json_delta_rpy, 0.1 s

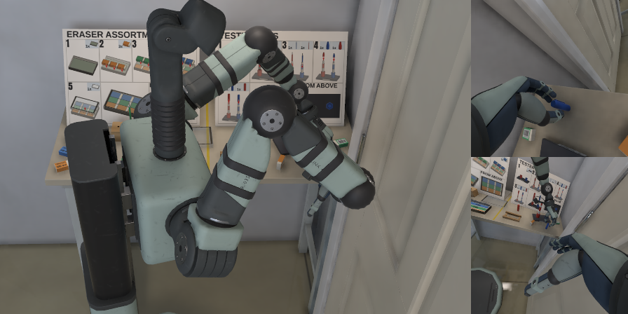R 373 -75 230, -34 24 -91, 65 76 -4, 81, tips 13 -10 103, 18 89 104, 3 89 105, -11 90 102. L 539 257 49, 0 -1 -100, -66 75 0, 26, tips 12 -20 105, 20 -59 105, 5 -59 105, -9 -34 55. Base. Camera -111 -895 1158, 25 71 -66, 96 -29 4

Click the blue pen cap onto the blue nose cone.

{"left": {"grip": 0.28, "thumb": {"thumb_x": -0.1, "thumb_y": -3.1, "thumb_z": 0.0}, "index": {"index_x": 0.0, "index_y": 2.0, "index_z": 0.0}, "middle": {"middle_x": 0.0, "middle_y": 1.1, "middle_z": 0.0}}}
